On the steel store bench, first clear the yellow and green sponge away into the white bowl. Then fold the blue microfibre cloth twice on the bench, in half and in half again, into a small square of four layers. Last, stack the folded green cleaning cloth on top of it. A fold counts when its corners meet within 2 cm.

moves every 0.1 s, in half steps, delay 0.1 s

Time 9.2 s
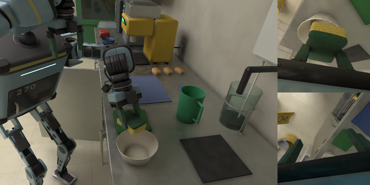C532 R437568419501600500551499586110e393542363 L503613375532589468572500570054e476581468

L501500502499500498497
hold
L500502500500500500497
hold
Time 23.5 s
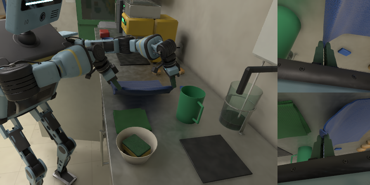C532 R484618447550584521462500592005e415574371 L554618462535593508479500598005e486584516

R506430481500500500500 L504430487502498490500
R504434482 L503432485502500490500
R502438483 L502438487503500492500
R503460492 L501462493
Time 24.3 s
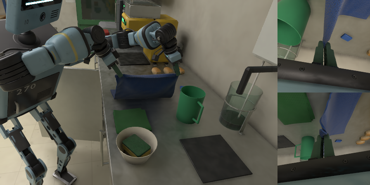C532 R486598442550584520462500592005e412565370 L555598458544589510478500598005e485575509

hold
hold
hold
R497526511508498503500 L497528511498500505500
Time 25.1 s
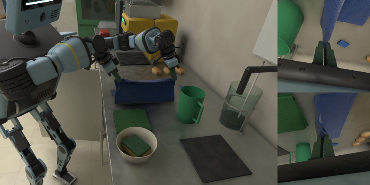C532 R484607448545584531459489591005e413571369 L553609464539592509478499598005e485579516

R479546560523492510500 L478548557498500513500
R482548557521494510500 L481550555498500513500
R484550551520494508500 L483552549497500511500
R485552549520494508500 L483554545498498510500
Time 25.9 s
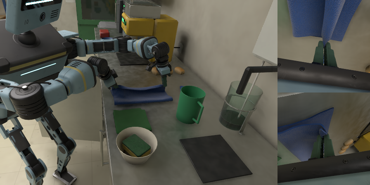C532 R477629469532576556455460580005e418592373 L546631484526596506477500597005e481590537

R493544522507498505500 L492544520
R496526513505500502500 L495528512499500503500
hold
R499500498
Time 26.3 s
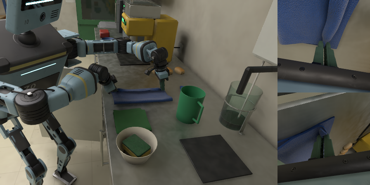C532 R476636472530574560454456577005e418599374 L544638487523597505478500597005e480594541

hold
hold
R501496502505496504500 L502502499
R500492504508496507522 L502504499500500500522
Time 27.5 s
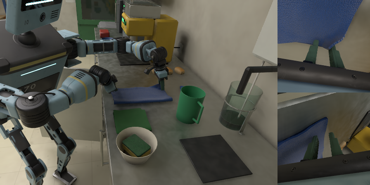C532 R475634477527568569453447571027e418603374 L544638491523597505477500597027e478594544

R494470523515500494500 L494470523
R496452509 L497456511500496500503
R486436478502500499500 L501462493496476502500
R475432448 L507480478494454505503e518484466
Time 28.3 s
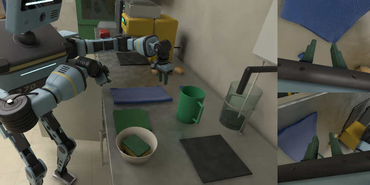C532 R466616465531562572452445568027e413597361 L544629490516598508437504577036e480590540

R457498400481504499500 L508490471492442506500
R457500400481504499500e444468428 L508494471492442506500
R457500400481506499500e444472435 L507502474492440506500
R459500400479506499500e441476438 L506510477492440506500
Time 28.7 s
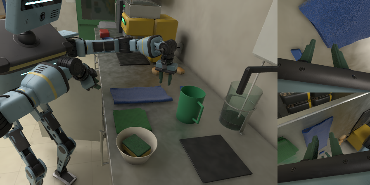C532 R457615444535570562453456576027e402591345 L546627484508599506410505542040e483589531

R459502400479504499500e436480441 L506518481494442505500
R457498400481504499500e431480446 L505520484493442504500
R457498400481504499500e425480447 L502524483491440505500
R456500399481504499500 L503524485492444506500
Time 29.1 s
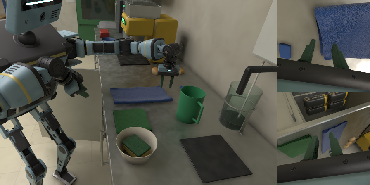C532 R447615422538578550456467584027e388587332 L547631480502600503400502499040e485590525

R459498400481506499500 L503512489495466503500
R457500400479506499500 L500508496498488501500
R457496400479504499500
R457496400481504499500e415490470 L501500502
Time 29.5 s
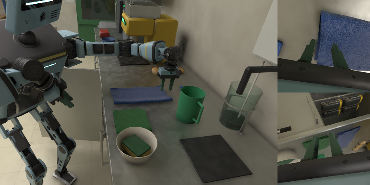C532 R438614401541583537459480589027e371585322 L547633478500600500402500478040e485592523

R459498400482506500500
R458498398481506499500
R457498400481504499500
R459498408482504500500
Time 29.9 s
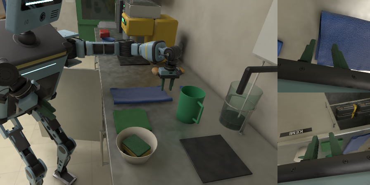C532 R429613379543587524463493592027e351584317 L547634478500600500402500478040e485592523

R475498443488504499500
R492500480496502500500
hold
R503500501
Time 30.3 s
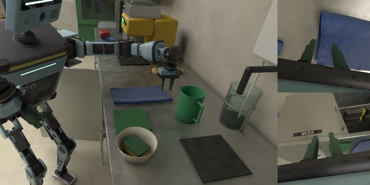C532 R424613369544588517464500593027e340585316 L547633478500600500402500478040e485592523

hold
hold
L499514503
L498526505
R500500500 L499534507
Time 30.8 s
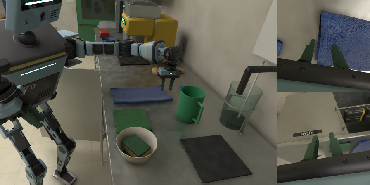C532 R425613369544588517464500593027e341585316 L547634478500600500402500478040e485592523

L498530505500502500500
L499518503
hold
L500502500
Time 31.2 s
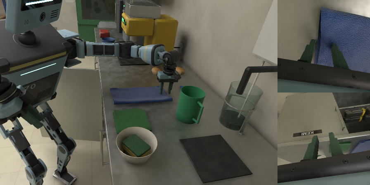C532 R425613369544588517464500593027e340585316 L547640479500600500402500479040e485595525

hold
hold
L500502500
L500504500
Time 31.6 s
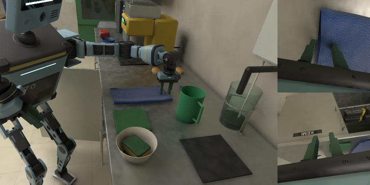C532 R425613369544588517464500593027e340585316 L547641479500600500402500479040e485595525

L500506500
L500506500500500500482
hold
hold
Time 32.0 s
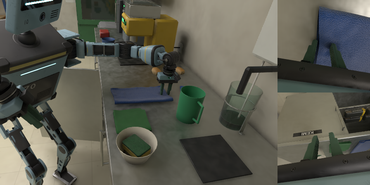C532 R425613369544588517464500593027e340585316 L547641479500600500402500479032e485595525

L501504502
L501506502500500500490
L500506500500500500490
L502506499500500500494
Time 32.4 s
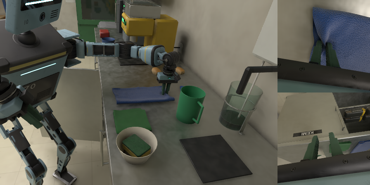C532 R424613369544588517464500593027e340585316 L547642479500600499402500479012e485595525

L502506499500500500494
hold
hold
hold
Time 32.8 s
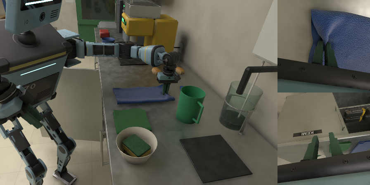C532 R424613369544588517464500593027e340585316 L547642479500600499402500479006e485595525

hold
L501508502
hold
L501506502
hold
hold
hold
hold
hold
hold
L501508502
hold
hold
hold
hold
hold
L501506502
hold
hold
hold
hold
hold
L501508502
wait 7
L501506502
hold
hold
hold
hold
hold
L500508500
hold
hold
hold
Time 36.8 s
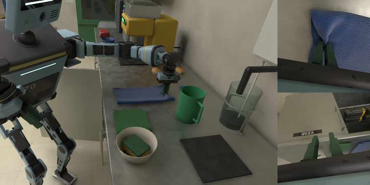C532 R424613369544588517464500593027e340585316 L547642479500600499402500479006e485596525

L501506502
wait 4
L493474499503500496500
L485442497505500493500
L473426491504500491490
L463428490503500492500
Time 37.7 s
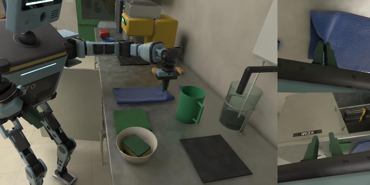C532 R425613369544588517464500593027e340585316 L545634479503600501402504479005e485593527

L453434488503500492500
L446442487503500492500
L439452487503500492500
L431460484503500492500e491480525
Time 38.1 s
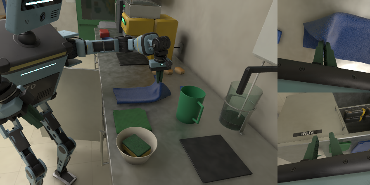C532 R425613369544588517464500593027e340585316 L534620476511599503403511479004e483589532

L427470481503500494500e489476526
L425480482502500495500e492482520
L425490481502500495500e490488516
L423498482503500492500e490482516
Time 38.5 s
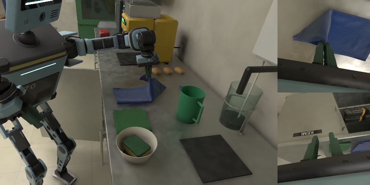C532 R425613369544588517464500593027e340585316 L519614473516599504404517479004e481585538

L423506482503500492500e493488513
L424516483502500495500e497496506
L426526484503500494500
L434528485503500492500
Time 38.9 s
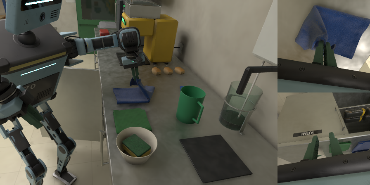C532 R425613369544588517464500593027e340585316 L502616469522597506405523480004e479583540

L459520490
hold
hold
hold
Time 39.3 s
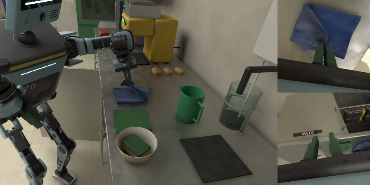C532 R425613369544588517464500593027e340585316 L495620467525597506406526480004e480583540

hold
hold
L500500500
L513492500
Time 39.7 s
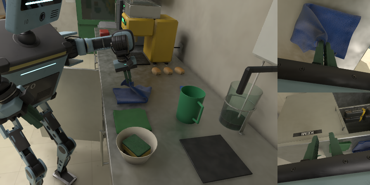C532 R425613369544588517464500593027e340585316 L495620467525597506405526480004e480583540

L538476499499502503500
L556466500498502505500
L563468503497502508500
L565476504497500508500
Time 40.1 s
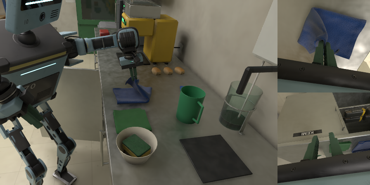C532 R425613369544588517464500593027e340585316 L504615467522597505405522480004e480582539

L568482505497500508500
L569490507497500508500
L569500511497500508500
L566510515497500508500
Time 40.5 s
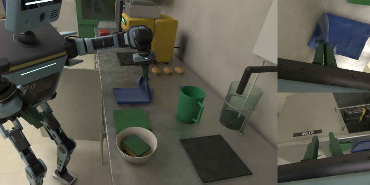C532 R425613369544588517464500593027e340585316 L518611469514599504403515480004e481582535

L563520517497500508500e504502487
L561528518497500508500e504504487
L558534521497500508500e504508487
L554542522498500505500
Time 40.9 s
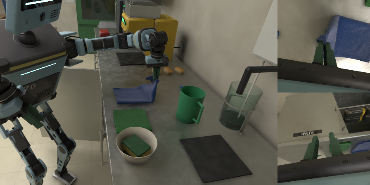C532 R425613369544588517464500593027e340585316 L532616472508600502402508480004e483582531

L551546521498500505500
L538536516
L518518509499500503500
hold
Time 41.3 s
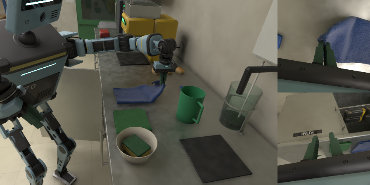C532 R425613369544588517464500593027e341585316 L541624476504600501402504480004e484585528

hold
hold
hold
hold
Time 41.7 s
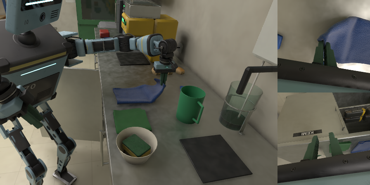C532 R425613369544588517464500593027e341585316 L541624476503600501402504480004e484585528

hold
L509520504499498503500
L518538509499496503500
L519548510499496503500
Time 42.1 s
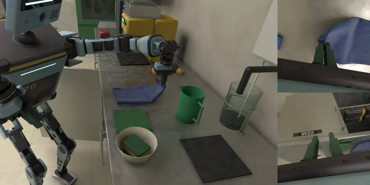C532 R424613369544588517464500593027e341585316 L542627477502600501402503479004e484586527

L516546510499498503500
L513544507
L508538503499500503530
L503524501
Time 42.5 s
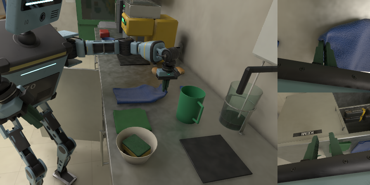C532 R425613369544588517464500593027e341585316 L546636479501600501402501478004e485590526

hold
L500500500
L500496500500500500509
L505478502
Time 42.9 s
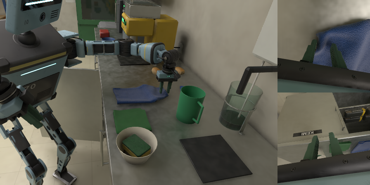C532 R425613369544588517464500593027e341585316 L546638479500600500402500478041e485591526

L504456500
L481436494499500498500
L452430489501500497500
L425444485501500497500
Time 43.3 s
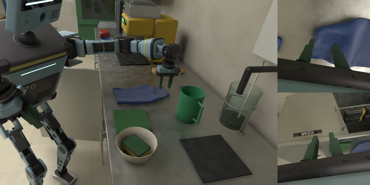C532 R425613369544588517464500593027e341585316 L544628478501600500402501478043e485588526

L408468480501500497500
L399488478503500496500
L395498476
L395504476502500499500e486498534
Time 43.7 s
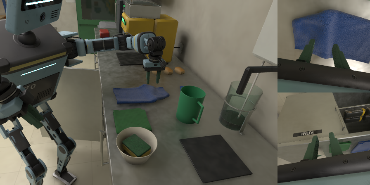C532 R425613369544588517464500593027e341585316 L524622474505600501403505478043e482586536

L395504476
L395504476502500499500
L396506477
L405514477502498499500
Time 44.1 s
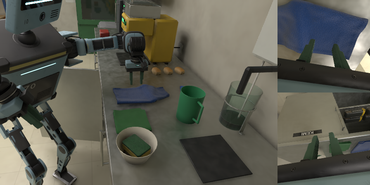C532 R425613369544588517464500593027e340585316 L502623469507600502403507478043e479586541

L416526481502498499500
L431540484501500497500
L448546486
L471530492
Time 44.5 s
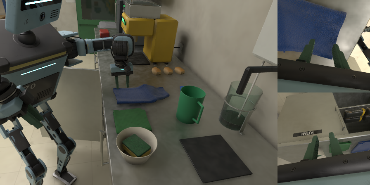C532 R425613369544588517464500593027e340585316 L486627465509600502403509478043e480587541

L490512498
hold
hold
L500518500
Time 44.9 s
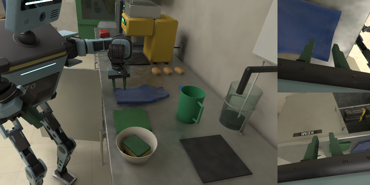C532 R425613369544588517464500593027e340585316 L482631465508600502403509478043e480589540

L497536499501500497500
L496544500e499508503
L496540500501500497500e500508500
Re498496501 L498524501
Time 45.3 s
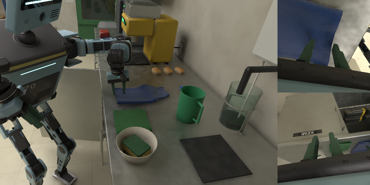C532 R425613369544588517464500593027e340585316 L482638465509600503403510478043e480591540

hold
hold
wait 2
L500502500
L500506500
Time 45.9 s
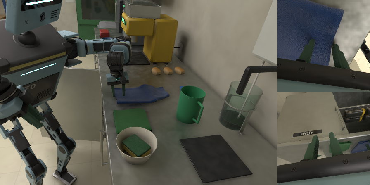C532 R425613369544588517464500593027e340585316 L482641465510599503403511478043e480591541

L500506500
L502506499500500500490
L500506500500500500490
L500506500500500500490
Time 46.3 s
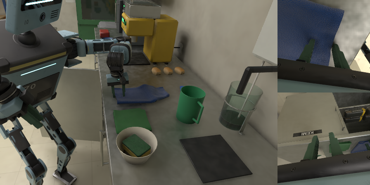C532 R425613369544588517464500593027e340585316 L482642465510599503403511478043e480592541

hold
L500506500
L500506500501500502490
L500506500501500502490
